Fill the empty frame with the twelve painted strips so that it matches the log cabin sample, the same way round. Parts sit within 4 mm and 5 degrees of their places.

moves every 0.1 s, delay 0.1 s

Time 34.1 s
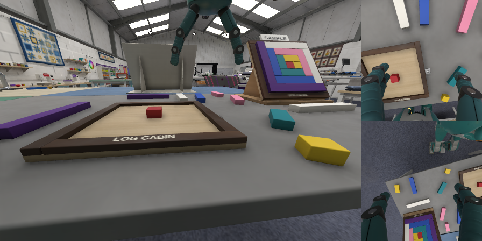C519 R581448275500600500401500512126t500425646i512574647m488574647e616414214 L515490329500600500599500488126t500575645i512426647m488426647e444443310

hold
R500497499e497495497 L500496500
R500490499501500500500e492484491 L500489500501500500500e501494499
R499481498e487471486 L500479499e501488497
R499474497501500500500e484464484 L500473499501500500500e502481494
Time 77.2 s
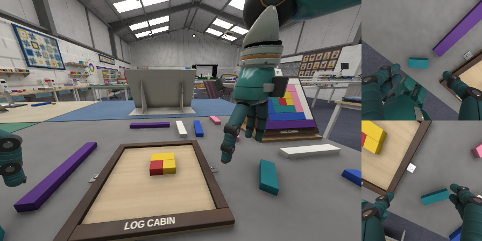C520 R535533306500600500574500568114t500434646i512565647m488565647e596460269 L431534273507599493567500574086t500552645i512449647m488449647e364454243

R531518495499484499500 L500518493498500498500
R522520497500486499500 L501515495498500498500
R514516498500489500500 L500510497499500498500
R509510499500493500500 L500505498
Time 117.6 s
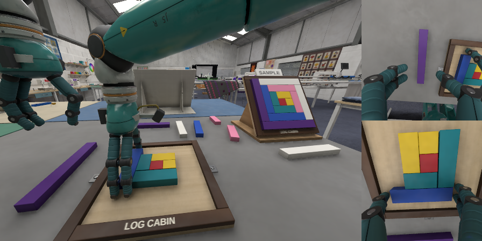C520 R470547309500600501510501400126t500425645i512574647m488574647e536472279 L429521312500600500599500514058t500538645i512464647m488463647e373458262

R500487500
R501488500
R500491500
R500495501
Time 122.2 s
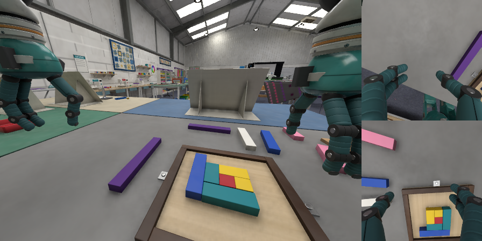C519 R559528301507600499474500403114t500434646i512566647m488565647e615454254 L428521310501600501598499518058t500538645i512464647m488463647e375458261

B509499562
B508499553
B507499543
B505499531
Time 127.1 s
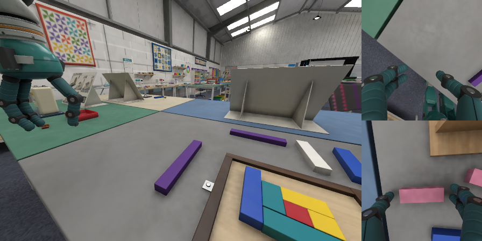C519 R644548320514599492448500415114t500434646i512566647m488565647e614473255 L428521313500600500599500515058t500538645i512464647m488463647e372458263

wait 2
Rt500506500i500496500m500495500
hold
Rm500495500
Ri500496499m500495500
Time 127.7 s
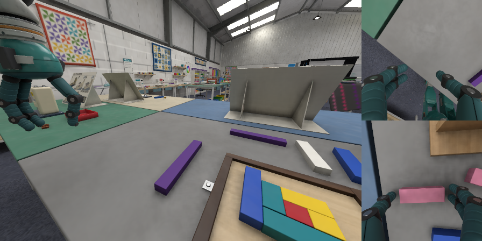C519 R644549320514599492448500415105t500439646i512562647m488560646e614473255 L428521313500600500599500515058t500538645i512464647m488463647e372458263

Rm500495500
Rt500501499i500496499m500495500
Rt500502499i500495500m500494500
Rt500503499i500494500m500494500
Rt500504500i500494500m500494500
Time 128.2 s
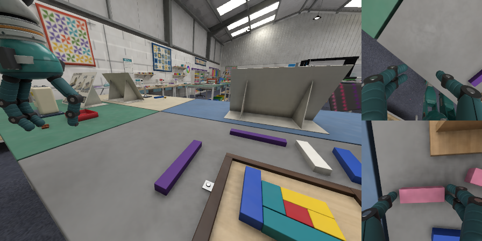C519 R644549320514599492448500415098t500441645i512557646m488555646e614473255 L428521313500600500599500515058t500538645i512464647m488463647e372458263

Rt500504500i500494500m500494500
Rt500504500i500494500m500494500
Rt500504500i500494500m500494500
Rt500499500i500494500m500499500
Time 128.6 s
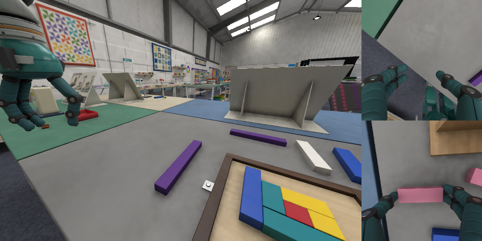C519 R644549320514599492448500415088t500445645i512550646m488549646e614473255 L428521313500600500599500515058t500538645i512464647m488463647e372458263

Rt500503501i500498501m500498501
Rt500508501i500496500m500495500
Rt500514501i500493500m500491500
Ri500491500
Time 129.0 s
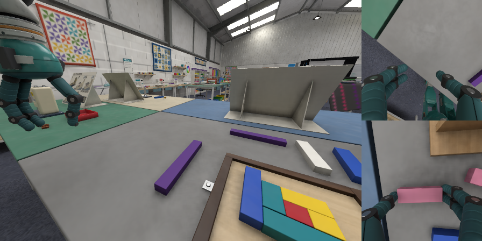C519 R644549320514599492448500415086t500445645i512548647m488548647e614473255 L428521313500600500599500515058t500538645i512464647m488463647e372458263

Rt500514500i500489500m500489500
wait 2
R499498499
R499495499
R500490500
R500486501
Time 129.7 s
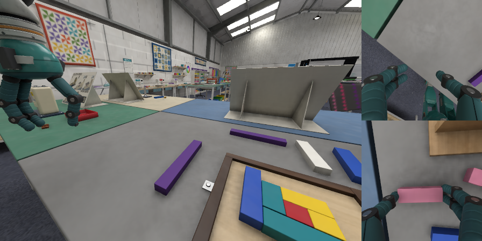C519 R643548320514599492448500415084t500446645i512548646m488547647e614472255 L428521313500600500599500515058t500538645i512464647m488463647e372458263

R498481501
R494478500
R485479498
R475482496
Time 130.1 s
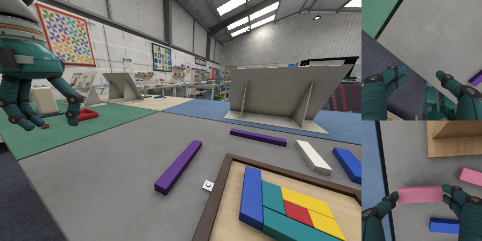C519 R642540320514599492448500415084t500446645i512548646m488547647e615468253 L428521313500600500599500515058t500538645i512464647m488463647e372458263

R468487496
R463491496
R461494494e503487494
R460496491
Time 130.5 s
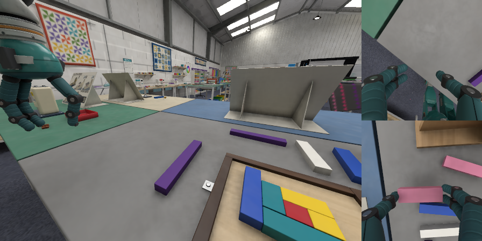C519 R629534318514599492448501415084t500446645i512548646m488547647e618462249 L428521313500600500599500515058t500538645i512464647m488463647e372458263

R461497487
R462497483500499501500
R463500480
R463501480
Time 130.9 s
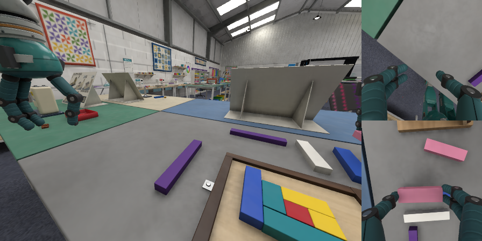C519 R612532313514599493449501414084t500446645i512548646m488547647e620457246 L428520313500600501599499515058t500538645i512464647m488463647e372458263

R465500480
R467500479
R467500478
R468501477
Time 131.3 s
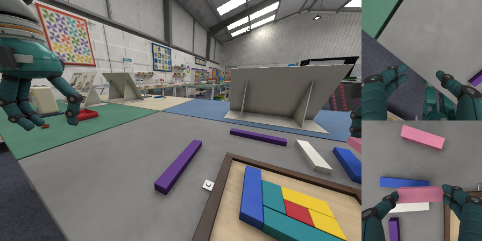C519 R596532304514599493449501414084t500446645i512548646m488547647e621455244 L428521313500600500599500515058t500538645i512464647m488463647e372458263

R467502477e498495501
R467502476499499500500
R467502476
R467503476
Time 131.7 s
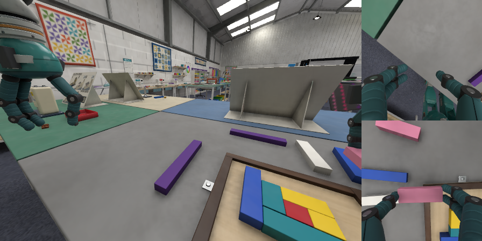C519 R581533293514599493449501414084t500446645i512548646m488547647e620454244 L428521313500600501599500515058t500538645i512464647m488463647e372458263

R468502476
R469502476
R471503477
R473504480
